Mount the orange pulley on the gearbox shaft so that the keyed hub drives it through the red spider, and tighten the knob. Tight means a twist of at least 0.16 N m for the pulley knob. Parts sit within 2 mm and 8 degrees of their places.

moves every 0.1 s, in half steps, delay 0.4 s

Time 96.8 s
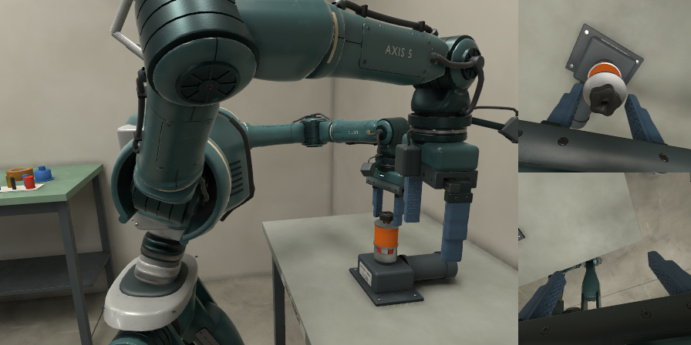C514 R557553364500600500500500400110e492492327 L576587464499600501438499579057e539540528

L500500500500380500500
L500500500502380499500
L500500500502380499500
L500500500500406500500
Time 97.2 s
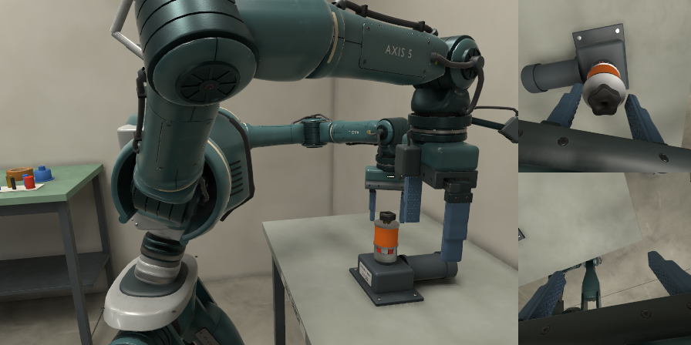C514 R557553364500600500500500400110e492492327 L576587464498600500400498500057e539541528

L500500500500454500500
L500500500500488500500
hold
hold
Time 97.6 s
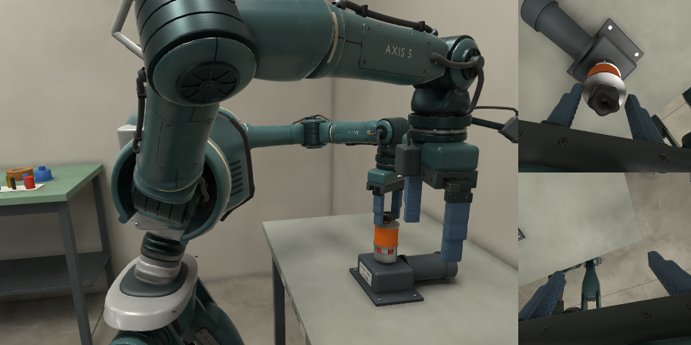C514 R557553364500600500500500400110e492492327 L576587464499600499436499424057e539542529

hold
L500500500500500500494
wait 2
L500500500500500500494
hold
